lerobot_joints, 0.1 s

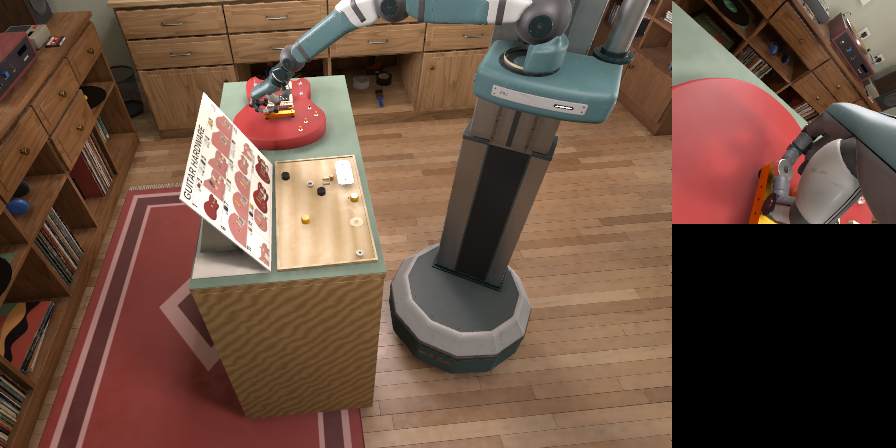R joints 85 84 45 12 -15, 134 -751 921, -15 -5 -99, 29 -96 0, 4, tips 17 33 106, 18 60 107, 7 44 69. Torso joints 844. Base. Camera 1167 74 1728, -61 -34 -72, -46 89 -2
{"j1.pos": 84.9, "j2.pos": 84.2, "j3.pos": 45.1, "j4.pos": 12.5, "j5.pos": -15.0, "grip.pos": 4, "thumb_x.pos": 16.6, "thumb_y.pos": 32.8, "thumb_z.pos": 106.0, "index_x.pos": 18.0, "index_y.pos": 60.1, "index_z.pos": 107.4, "middle_x.pos": 6.6, "middle_y.pos": 43.8, "middle_z.pos": 68.6, "t1.pos": 844.1, "forward.pos": 0.0, "left.pos": 0.0, "turn_left.pos": 0.0}

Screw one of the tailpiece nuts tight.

{"j1.pos": 85.4, "j2.pos": 84.4, "j3.pos": 44.7, "j4.pos": 13.7, "j5.pos": -1.9, "grip.pos": 0, "thumb_x.pos": 19.6, "thumb_y.pos": 48.3, "thumb_z.pos": 97.8, "index_x.pos": 21.7, "index_y.pos": 45.3, "index_z.pos": 99.2, "middle_x.pos": 6.5, "middle_y.pos": 43.8, "middle_z.pos": 66.5, "t1.pos": 844.1, "forward.pos": 0.0, "left.pos": 0.0, "turn_left.pos": 0.0}
